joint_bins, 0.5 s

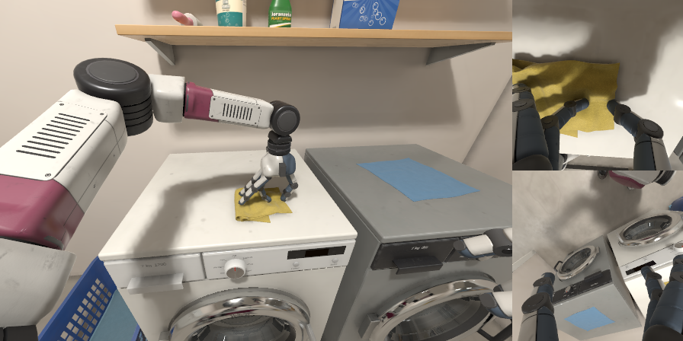R joints 160 39 87 114 121 92 146, 519 -120 1051, 16 6 -98, -35 94 0, 126, tips 0 -76 145, 23 103 129, 0 74 147, -23 103 129. L joints 152 42 51 87 -65 -77 171, 687 304 868, 0 0 -100, 73 -68 0, 26, tips 0 23 145, 23 -98 133, 0 -20 146, -23 -102 129. Torso joints 59. Camera 289 57 1211, 68 55 -48, 63 -78 0

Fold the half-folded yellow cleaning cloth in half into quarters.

128 128 128 128 128 128 128 255 128 128 128 128 128 128 128 128 128 128 128 128 130 131 127 131 127 128 128 22 128 123 127 128 135 134 128 132 126 128 137 134 128
